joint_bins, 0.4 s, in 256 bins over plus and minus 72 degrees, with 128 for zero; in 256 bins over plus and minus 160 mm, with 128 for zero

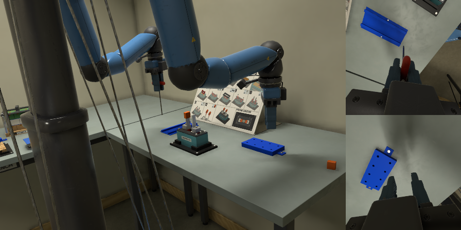R joints 11 2 95 0 -97 47, 445 -282 925, 0 1 -100, -84 -54 0, 32. L joints 3 4 108 0 -113 -85, 451 232 1013, 0 0 -100, -99 -13 0, 16. Torso joints 843. Base. Camera -410 -699 1238, 68 68 -27, 68 -72 -10

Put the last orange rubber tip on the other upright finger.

146 136 112 128 136 129 100 128 128 128 128 128 128 24 128 128 128 128
